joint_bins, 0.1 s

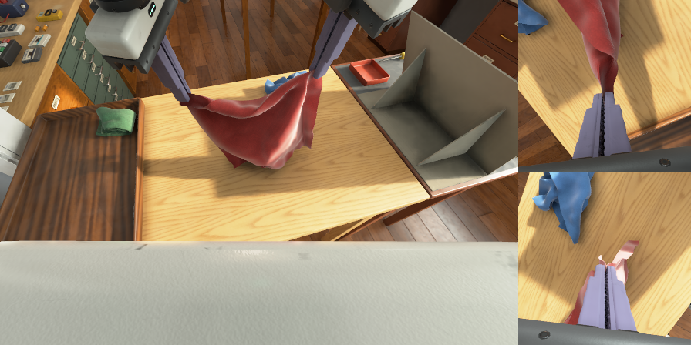R joints 118 34 -97 101 -78 84 123, 489 -111 286, 26 8 -96, -80 -55 -26, 2. L joints 119 40 -101 110 -79 85 -32, 460 149 255, 23 -1 -97, -95 18 -23, 2. Torso joints 354. Base. Head 0 60. Camera 137 0 506, 50 0 -87, 0 -100 0

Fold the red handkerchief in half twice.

130 123 129 125 126 128 136 8 130 135 129 128 126 130 124 7 128 128 128 128 128 128
